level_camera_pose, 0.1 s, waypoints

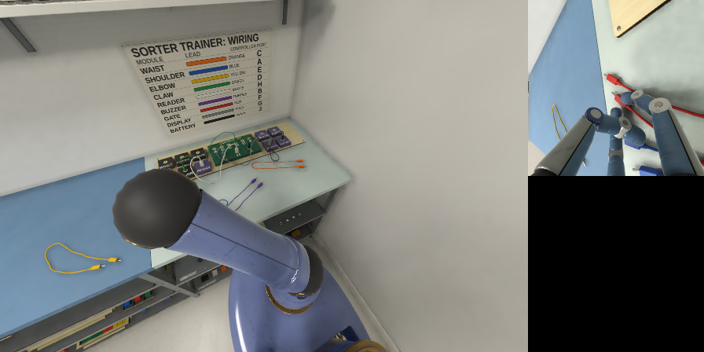R -419 624 345, -66 69 31, 62 73 -30, 26, tips 0 28 102, 15 8 146, -15 9 146. Base. Camera 653, 0 77 64, 100 0 0
R395656336434569531562573470026t500500500i500500500m500500500 B500500500

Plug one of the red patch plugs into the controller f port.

R394659337434569531562573470025t500500499m500500499
